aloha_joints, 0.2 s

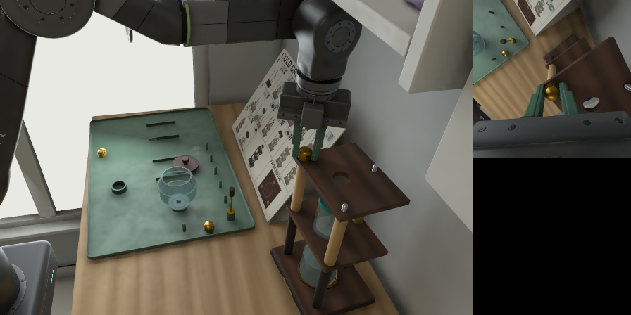R joints -8 42 50 0 88 124, 674 17 304, 0 0 -100, 90 -43 0, 24. Torso joints 511. Base. Camera 416 -499 734, 19 76 -62, 97 -22 3
[-0.135, 0.734, 0.880, -0.003, 1.530, 2.156, 0.21, 0.511, 0.000, 0.000, 0.000]

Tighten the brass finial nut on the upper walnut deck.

[-0.135, 0.727, 0.894, -0.008, 1.520, 2.679, 0.00, 0.511, 0.000, 0.000, 0.000]
